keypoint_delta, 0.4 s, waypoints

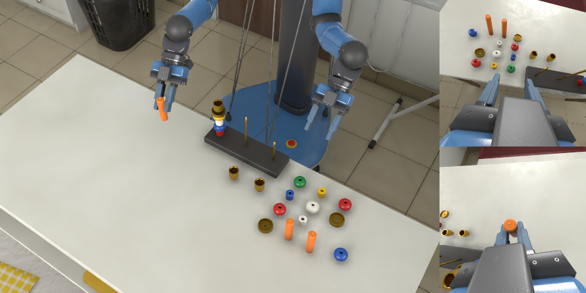R -206 1043 984, -25 71 -66, -93 0 36, 21. L 229 1068 899, -40 71 -58, -82 0 57, 54. Camera 1217, -3 78 62, 100 4 0

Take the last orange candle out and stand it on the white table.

R451566485467499509481499517 L500500500500500500500500500
